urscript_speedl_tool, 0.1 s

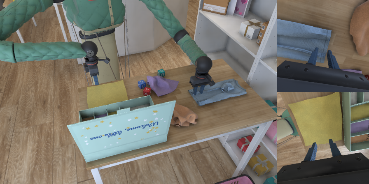R -281 804 967, 0 100 0, 27 0 -96, 40. L 320 910 950, 0 100 0, -96 0 -27, 30. Base. Camera 962, -3 68 73, 100 4 0

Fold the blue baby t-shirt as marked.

speedl(in_tool([0.000, 0.000, 0.000, 0.00, 0.00, 0.00]), a=5) # right
rq_move(161) # right
speedl(in_tool([0.004, -0.008, 0.088, 0.00, 0.00, 0.00]), a=5) # left
rq_move(184) # left
set_base([0.000, 0.000, 0.00])
